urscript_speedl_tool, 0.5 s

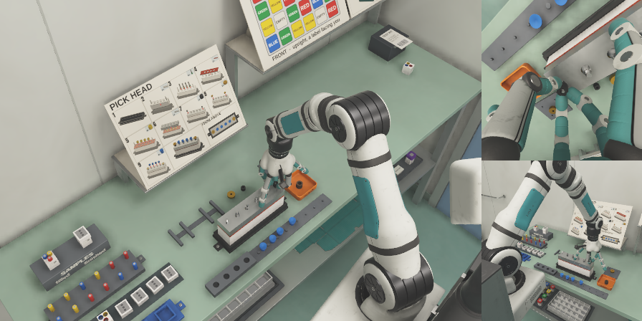R 109 1285 953, 0 100 0, -67 0 75, 11, tips 0 -13 146, 89 -29 145, 8 12 146, -8 11 146, -100 -32 140. Camera 1409, 0 78 63, 100 0 0

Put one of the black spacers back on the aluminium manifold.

speedl(in_tool([0.000, 0.000, 0.017, 0.00, 0.00, 0.00]), a=5)
rq_move(233)
set_thumb([0.000, -0.014, 0.006])
set_index([0.000, 0.000, 0.000])
set_middle([0.009, 0.010, 0.005])
set_ring([-0.007, 0.008, 0.004])
set_little([0.000, 0.000, 0.000])
